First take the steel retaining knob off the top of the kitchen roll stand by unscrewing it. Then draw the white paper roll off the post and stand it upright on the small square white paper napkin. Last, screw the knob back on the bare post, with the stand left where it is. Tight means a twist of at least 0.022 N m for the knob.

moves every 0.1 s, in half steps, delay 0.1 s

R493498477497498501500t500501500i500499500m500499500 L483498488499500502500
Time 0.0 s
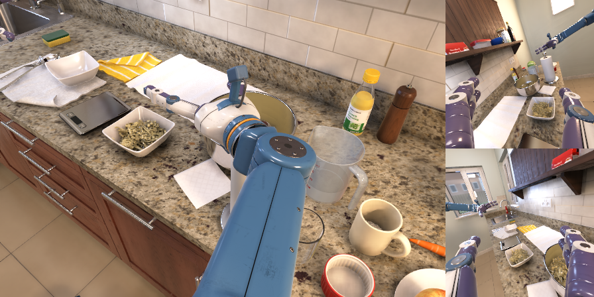C544 R487573364454507588588514545126t500425646i512574647m488574647e480550235 L384569438598505479478541411126t500575645i512426647m488426647e267544393

R498492474494496498500t500512500i500488500m500488500 L479500493
R500498475491498495500
R505496474484498490500t500511499i500489499m500489499 L482498490
R512496472477496486500t500507499i500490499m500490499
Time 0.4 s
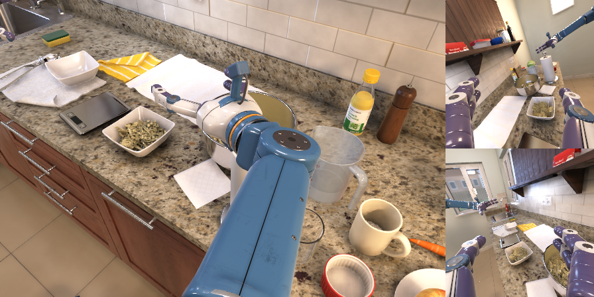C544 R488572363453511587588513546110t500436646i512563647m488563647e479547236 L384569438597506478477540411126t500575645i512426647m488426647e268543393

R514492471473494480500t500506500i500489500m500489500
R516492472471494480500t500506500i500488500m500488500
R517490474472496478500t500506500i500488500m500488500
R518492477472496478500t500507500i500488500m500488500
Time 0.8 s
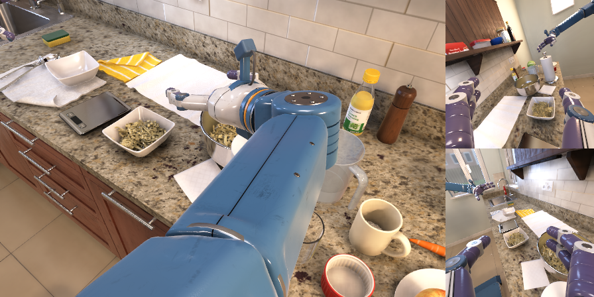C544 R492571361452534581588510547090t500443646i512550647m488550647e476535241 L384569438597506478477540411126t500575645i512426647m488426647e268543393

R520492479472494478500t500508500i500488500m500488500
R519492481472494478500t500509500i500495500m500495500
R518492483472494478500t500509500i500495500m500495500
R520492484472496478500t500509500i500497500m500497500
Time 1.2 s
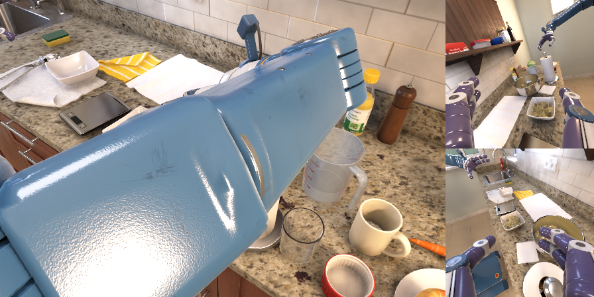C544 R497570358457557570587505550069t500453646i512539647m488539647e471523249 L384569438597506478477540411126t500575645i512426647m488426647e268543393

R520492486472496478500t500509500
R520492486472494478500t500502500i500495500m500495500
R520492486472494478500t500510499i500490499m500490499
R520492486472494478500t500505500i500497500m500497500
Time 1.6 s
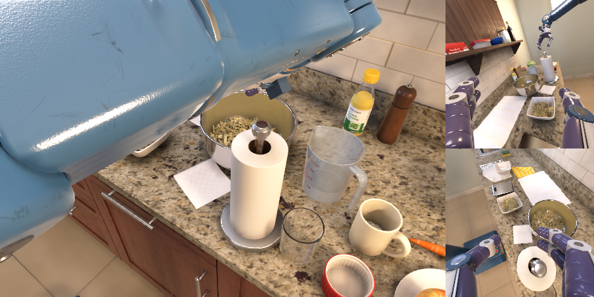C544 R502570356464576554585502553057t500461646i512535647m488535647e466514259 L384569438597506478478540411126t500575645i512426647m488426647e268543393

R520494486472494478500t500502500i500503500m500503500
R520494486472494478500
R520494486472496478500i500504500m500504500
R520494486472496478500
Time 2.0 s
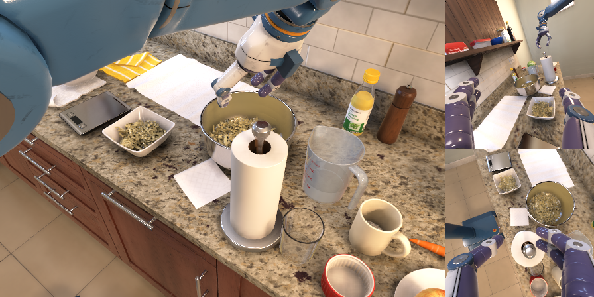C544 R507569354475590536582500557054t500464646i512535646m488535646e462509270 L384569438597506478478540411126t500575645i512426647m488426647e268543393

R520494486472494476500t500499500
R520494486472494476500
R517494487472494478500
R515494486473496480500
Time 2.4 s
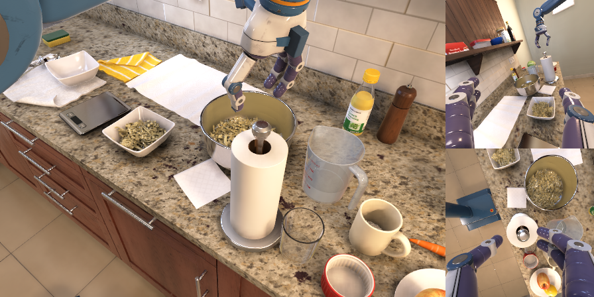C544 R512568352490598515580499560055t500463645i512536646m488536646e458506279 L384569438597506478477540411126t500575645i512426647m488426647e268543393

R513496487479496482500
R510496491486496487500
R505498491492498493500 L481498487
hold
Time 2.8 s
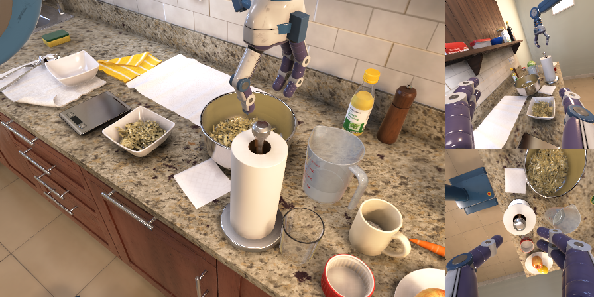C544 R515567351500600501577499563056t500463645i512536646m488536646e455506286 L384569438597506478477540411126t500575645i512426647m488426647e268543393

hold
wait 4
R496498492
R495496490
hold
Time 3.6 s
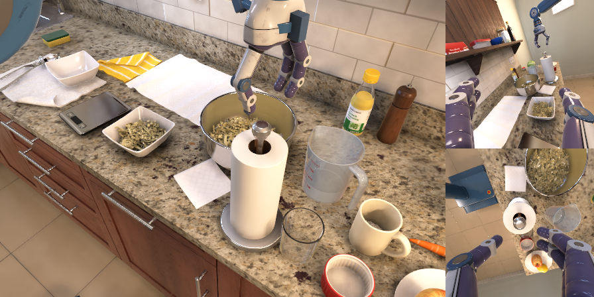C544 R515568350501600501577499563056t500463645i512536646m488536646e455506287 L384569438597506478477540411126t500575645i512426647m488426647e268543393

hold
R498500495
Rt500501500i500499500m500499500
R497506497498504499500t500505500i500495500m500495500
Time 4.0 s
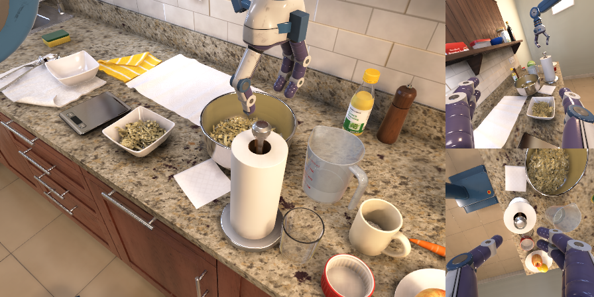C544 R515567350501600501577499563056t500463645i512536646m488536646e455506286 L384569438597506478477540411126t500575645i512426647m488426647e268543393

R494514498498508499500
R494528500500516500500t500505500i500495500m500495500
R493544502500522500500t500504500
R495554502500526500500t500511498i500492499m500492499
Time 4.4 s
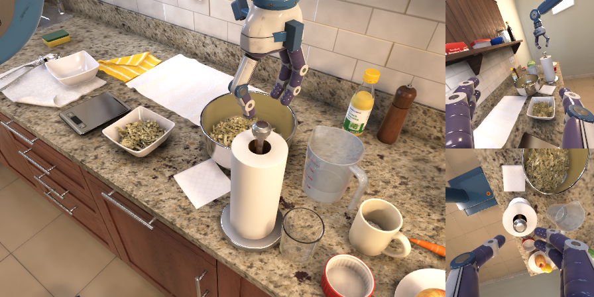C544 R514572351501600500582499557046t500468646i512531647m488531647e455506287 L384569438597506478477540411126t500575645i512426647m488426647e268543393

R498554499500526500500t500501500i500499500m500499500
R498544495500522500500t500498500
R498532493500518500500
R496518492
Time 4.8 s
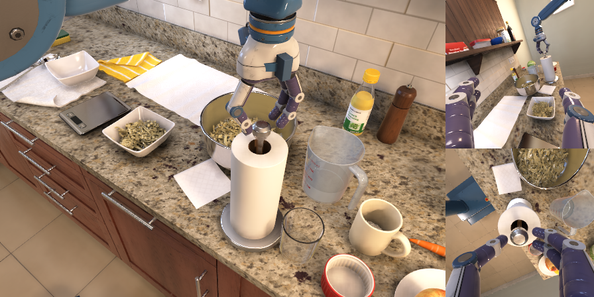C544 R514582352500600499590500543041t500471645i512529646m488529646e457508288 L384569438597506478477540411126t500575645i512426647m488426647e268543393

R496508494500504500500
R498500495
hold
Rt500501500i500499500m500499500
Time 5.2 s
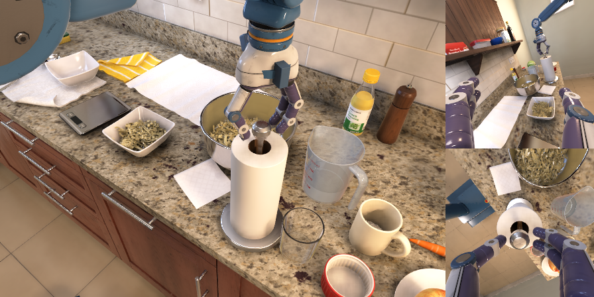C544 R514584352500600499592500540043t500469645i512529646m488529646e458508289 L384569438597506478477540411126t500575645i512426647m488426647e268543393

Rt500505500i500495500m500495500
hold
Rt500505500i500495500m500495500
Rt500504500i500495500m500495500
Rt500504500i500495500m500495500
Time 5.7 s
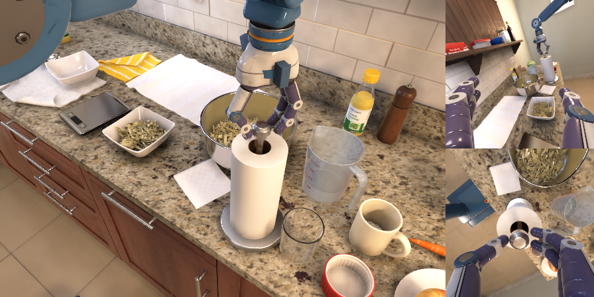C544 R514584352500600499592500540034t500474645i512525646m488525646e458508289 L384569438597506478477540411126t500575645i512426647m488426647e268543393

Rt500504500i500495500m500495500
Rt500499500i500495500m500495500
Ri500495500m500495500
Rt500501500i500499500m500501500
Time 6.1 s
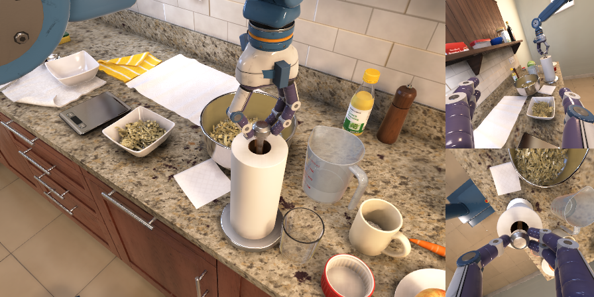C544 R514584352500600499592500540027t500476646i512520647m488520647e458508289 L384569438597506478477540411126t500575645i512426647m488426647e268543393

Rt500508498i500497499m500498499
Rt500513497i500495498m500495498
Rt500515495i500491497m500491497
R498498493500476500500
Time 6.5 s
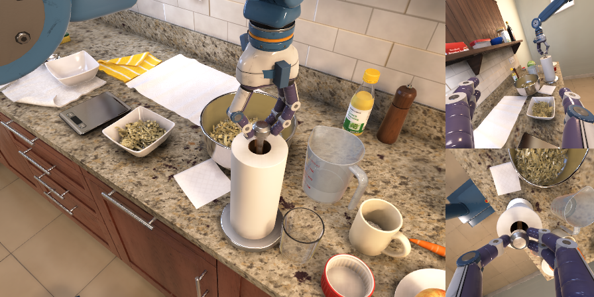C544 R514584352500600499592500540025t500477645i512519647m488519646e458508289 L384569438597506478477540411126t500575645i512426647m488426647e268543393

R499498496500436500500i500489497m500490497
R499496496502408501500
R498496493502398501500
R498498493500398500500
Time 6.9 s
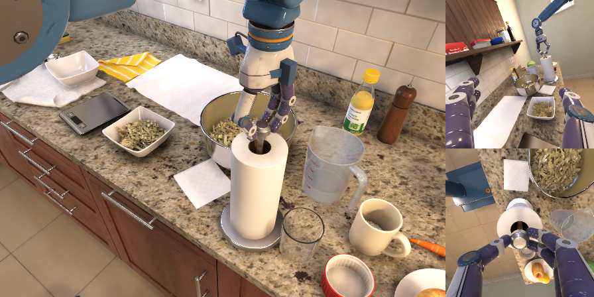C544 R514584352500600500569500572023t500478645i512519647m488518646e458508288 L384569438597506478477540411126t500575645i512426647m488426647e268543393

R498498495500398500500
R498496495500398500500
R498496493500396500500
R498496495500396500500
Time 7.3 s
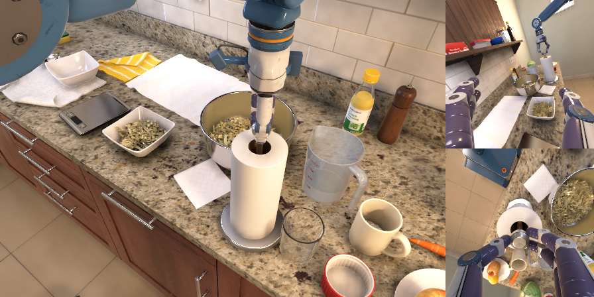C544 R514584352500600500502500600023t500478645i512519647m488518646e458508288 L384569438597506478477540411126t500575645i512426647m488426647e268543393

R498498495500398500500
R498498493500400500500
R498496493500398500500
R498496495500400500500
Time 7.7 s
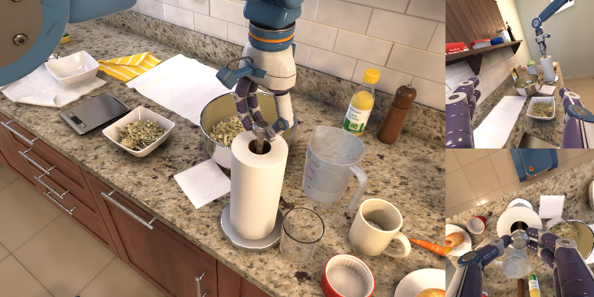C544 R514584352500600500433500574023t500478645i512519647m488518646e458508288 L384569438597506478477540411126t500575645i512426647m488426647e268543393

R498498495500400500500
R498496493500398500500
R498496493500396500500
R498498495500398500500
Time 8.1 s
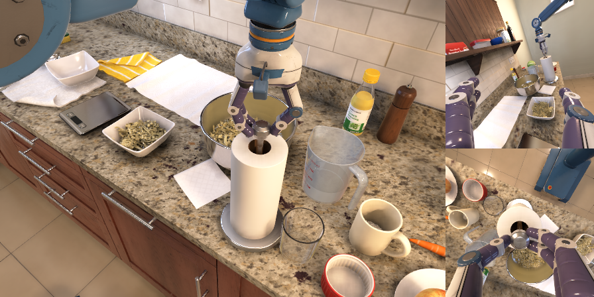C544 R514584352499600500401499510023t500478645i512519647m488518646e458508288 L384569438597506478477540411126t500575645i512426647m488426647e268543393

R498498495500398500500
R498496493502422501500
R498498493500462500500
hold
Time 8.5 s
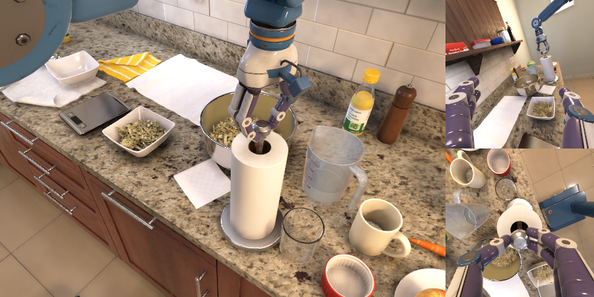C544 R514584352499600500416499445023t500478645i512519647m488518646e458508288 L384569438597506478477540411126t500575645i512426647m488426647e268543393

hold
R498498493500504500500t500509497i500493497m500493498
R498498493502506501500t500503499i500498499m500498499
R498498495500510500500t500499500i500501500m500501500
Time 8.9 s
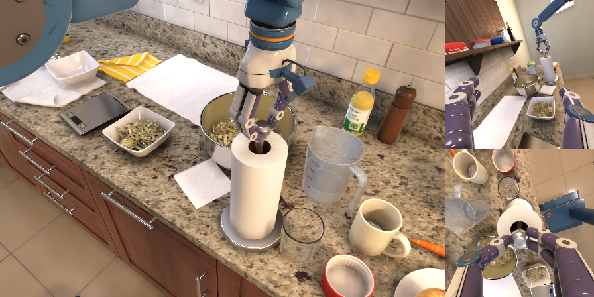C544 R514584352499600500419499442023t500478645i512519647m488518646e458508288 L384569438597506478477540411126t500575645i512426647m488426647e268543393

R498498495500518500500t500497500i500503500m500503500
R498498495500554500500t500495500i500506500m500506500
R498498493501590498500t500494500i500508500m500508500
R498498493501610498500t500497500i500506500m500506500
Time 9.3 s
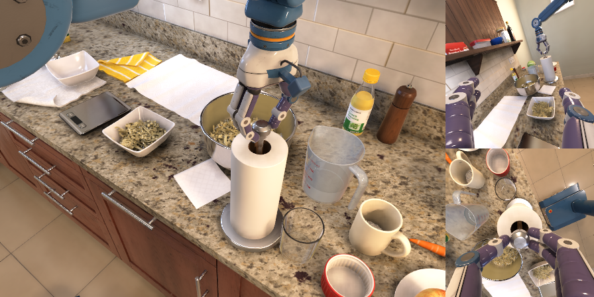C544 R514584352499600500409499457030t500475645i512522647m488521647e458508288 L384569438597506478477540411126t500575645i512426647m488426647e268543393

R498498493500614500500i500503500m500503500
R498496493500614500500t500501500i500500499
R498498495500616500500i500499500
R498498495500614500500
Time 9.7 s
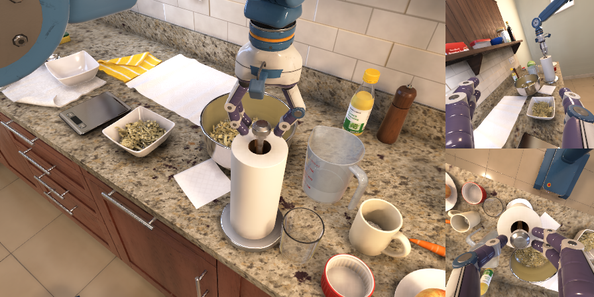C544 R514584352500600501407500536038t500472645i512527647m488527647e458508288 L384569438597506478477540411126t500575645i512426647m488426647e268543393

R498498495500614500500
R498498493500612500500
R498498493500612500500
R498498493500614500500
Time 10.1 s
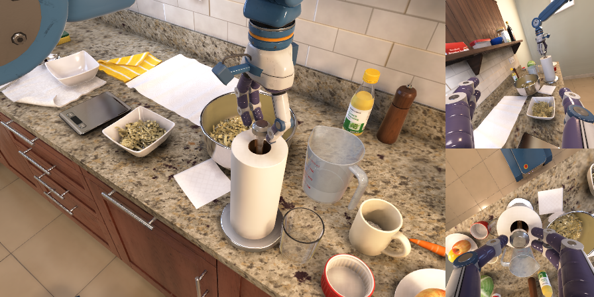C544 R514584352500600500463500593037t500472645i512527647m488527647e458508288 L384569438597506478477540411126t500575645i512426647m488426647e268543393

R498498495500614500500
R498498495500614500500
R498498495500614500500
R498498493500614500500
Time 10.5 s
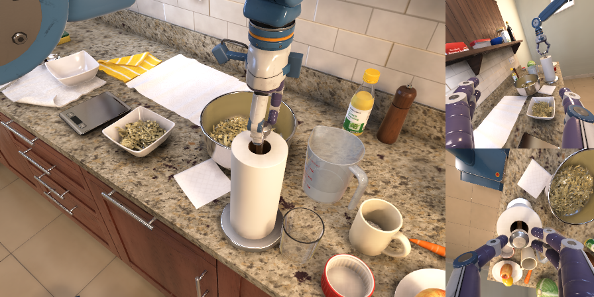C544 R514584352500600500542500591037t500472645i512527647m488527647e457508288 L384569438597506478477540411126t500575645i512426647m488426647e268543393

R496498492500614500500
R496498492500614500500
R498498495500614500500
R498498495500612500500
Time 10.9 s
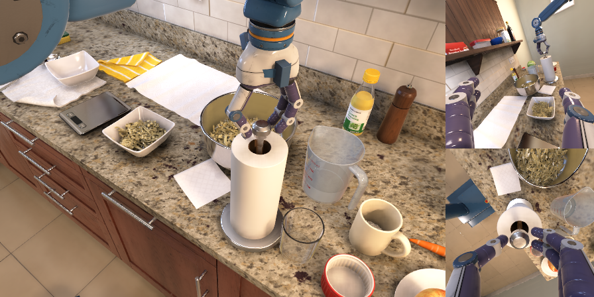C544 R514584352500600500595500531037t500472645i512527647m488527647e457508288 L384569438597506478477540411126t500575645i512426647m488426647e268543393

R498498495498614499500
R498498493498614499500
R498498493501612498500
R498498493501614498500
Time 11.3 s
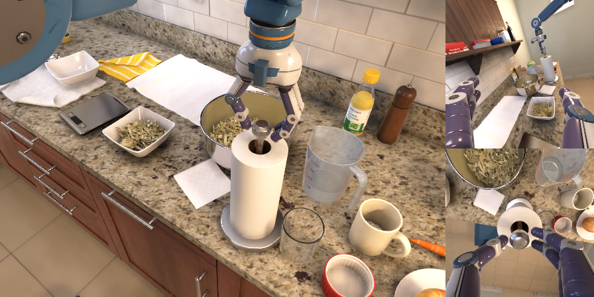C544 R514584352500600499588500452037t500472645i512527647m488527647e458508289 L384569438597506478477540411126t500575645i512426647m488426647e268543393

R498498493500614500500
R498498495500614500500
R498498495500614500500
R498498495500614500500
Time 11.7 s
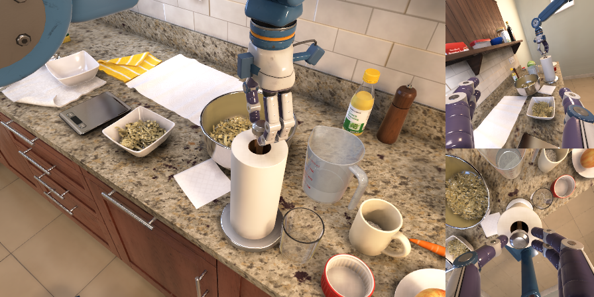C544 R514584352499600500525500403037t500472645i512527647m488527647e458508288 L384569438597506478477540411126t500575645i512426647m488426647e268543393

R498498493500606500500
R498498493500568500500
hold
R498498495498506499500
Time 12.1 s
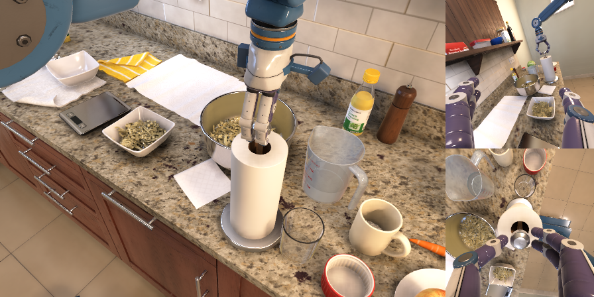C544 R514584352499600500458500409037t500472645i512527647m488527647e458508288 L384569438597506478477540411126t500575645i512426647m488426647e268543393

hold
R496498494500500500500
hold
R498498493
